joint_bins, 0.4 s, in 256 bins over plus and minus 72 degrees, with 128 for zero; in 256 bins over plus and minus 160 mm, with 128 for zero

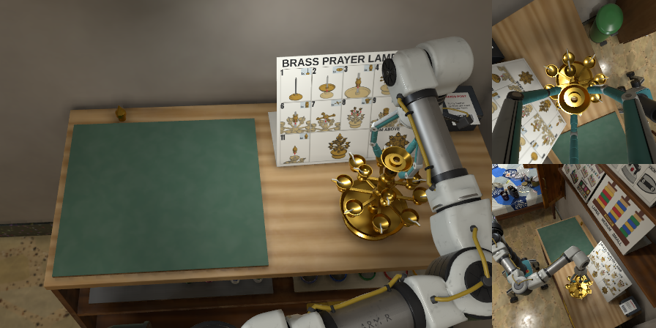R joints 90 80 -72 91 90 -105 -113, 481 -617 262, 0 0 -100, -55 83 0, 61, tips 0 -37 199, 32 19 199, -32 19 200. Torso joints 367. Base. Camera -124 -221 1183, 55 -6 -83, -7 -100 3

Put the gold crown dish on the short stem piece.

125 129 127 129 128 132 128 85 128 128 128 128 128 128 128 128 128 128 128 128 128
